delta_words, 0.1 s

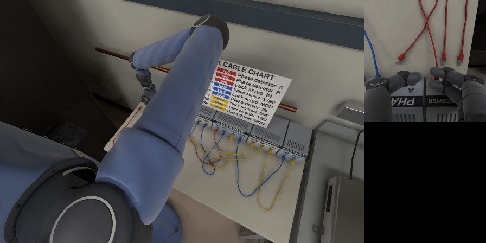R -243 931 730, 1 100 2, -84 0 54, 17, tips 0 -20 159, 15 19 161, -15 19 160. Base. Camera 1001, -6 84 54, 100 7 0

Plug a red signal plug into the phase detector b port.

R right 11 up 1 near 14 cw 9 close 1t500500500i500500500m500499500 B500500500
